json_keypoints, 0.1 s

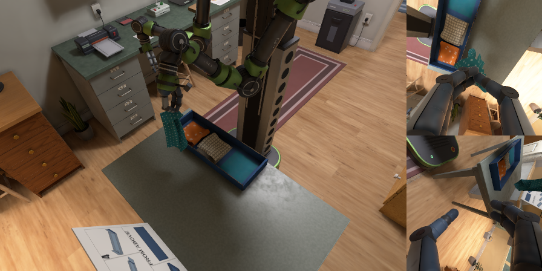R 304 -439 152, 25 70 -67, 23 62 75, 57, tips 0 -38 145, 12 37 146, -12 36 146. L 527 77 341, 0 1 -100, 94 35 0, 0, tips 0 7 144, 12 -1 145, -12 -4 147. Base. Camera 852 653 950, -39 -51 -77, -74 67 -7
{"right": {"points": [273.2, -523.1, 232.4, 294.7, -462.9, 123.7, 312.5, -414.8, 181.2], "thumb": [0.0, -37.6, 145.0], "index": [11.5, 36.5, 146.1], "middle": [-11.5, 36.5, 146.2]}, "left": {"points": [527.4, 75.6, 460.5, 536.4, 80.4, 340.5, 517.6, 73.4, 340.5], "thumb": [0.0, 6.9, 143.9], "index": [11.5, -0.6, 145.3], "middle": [-11.5, -4.1, 146.7]}, "base": [0.0, 0.0, 0.000]}

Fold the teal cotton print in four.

{"right": {"points": [272.4, -509.1, 239.1, 293.9, -450.5, 129.6, 311.8, -401.5, 186.6], "thumb": [0.0, -37.5, 145.0], "index": [11.5, 36.6, 146.0], "middle": [-11.5, 36.6, 146.1]}, "left": {"points": [526.5, 93.2, 459.8, 535.7, 96.2, 339.7, 516.9, 89.2, 339.8], "thumb": [0.0, 2.0, 141.9], "index": [11.5, 2.1, 144.0], "middle": [-11.5, 2.0, 144.0]}, "base": [4.0, -5.0, -0.001]}
